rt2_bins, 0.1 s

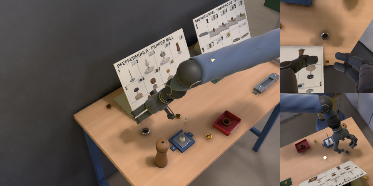R 797 -131 124, 48 15 -87, -5 99 14, 45, tips 0 -34 159, 15 33 161, -15 32 160. Base. Camera 237 337 1034, 53 -42 -73, -63 -77 -1

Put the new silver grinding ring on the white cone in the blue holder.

0 128 129 115 128 128 126 181 128 128 128 128 128 128 128 128 128 128 128 128
